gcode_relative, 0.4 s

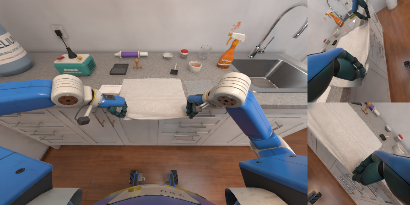R 399 -169 932, -17 0 -98, 96 20 -17, 0, tips 15 40 124, 22 51 126, 5 46 125. L 398 152 931, 0 0 -100, -58 82 0, 0, tips 13 -44 124, 24 -50 125, 3 -52 126. Base. Head 0 49. Camera 131 1 1326, 66 0 -75, 0 -100 0

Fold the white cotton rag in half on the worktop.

T1 G91 G1 X-0.3 Y0.4 Z-0.6 A0.1 B0.0 C0.0 S0.0
T2 G91 G1 X1.7 Y-0.7 Z-0.5 A0.0 B0.0 C0.0 S0.3
